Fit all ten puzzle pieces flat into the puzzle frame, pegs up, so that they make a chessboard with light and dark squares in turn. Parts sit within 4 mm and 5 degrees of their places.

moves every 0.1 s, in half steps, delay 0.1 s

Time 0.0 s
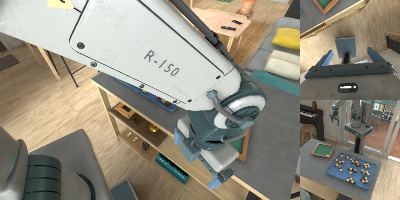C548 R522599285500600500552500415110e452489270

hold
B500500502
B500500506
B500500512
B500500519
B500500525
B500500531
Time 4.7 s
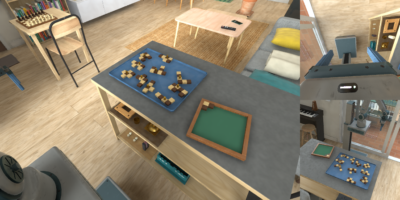C548 R368599341500600500564500577110e405489280

B501500498
B503500491
B506500482
R500500500 B508500474
R501500501 B511500468
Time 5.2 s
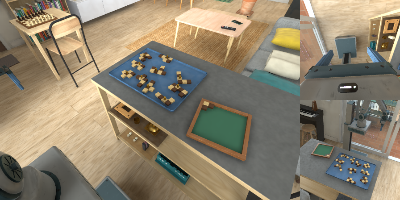C548 R368599343500600500565500576110e405489281

B513500462
B515499455
B517499449
B519499444
R501500501 B521499440
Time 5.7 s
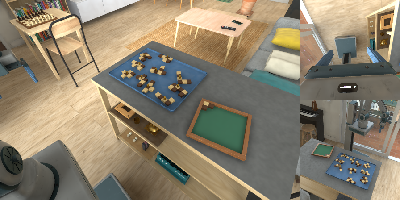C548 R376599355500600500575500566110e403489288

B523499434
B525498429
B526498424
B527498420
B528498419
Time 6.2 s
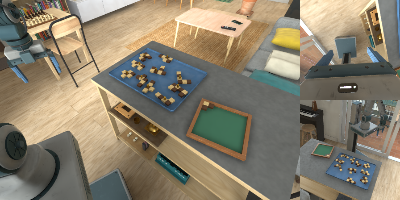C548 R393599372500600500589500546110e403489301

B530498415
B530497413
B531497411
B531497411
B531497413
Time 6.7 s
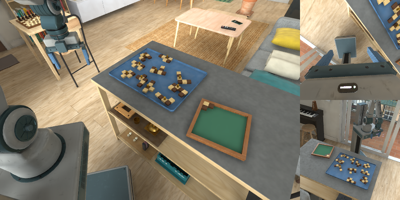C548 R419599388500600500599500517110e407489317

B530497412
B530497413
B530497415
B530497417
B528497420
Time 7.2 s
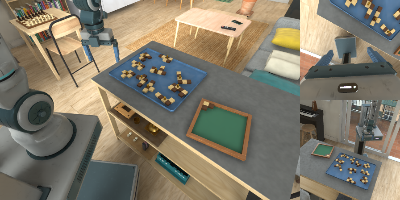C548 R449599395500600500599500485110e416489332

B527497423
B525498427
B524498432
B523498436
B521498439
